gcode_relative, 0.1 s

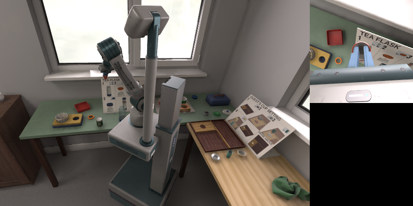R 488 -157 328, 45 -21 -87, -42 -91 1, 11. Base. Camera -393 771 917, 34 -75 -56, -89 -46 7

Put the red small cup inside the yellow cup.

G91 G1 X14.0 Y29.2 Z-12.9 A0.0 B-0.2 C4.0 S16.2
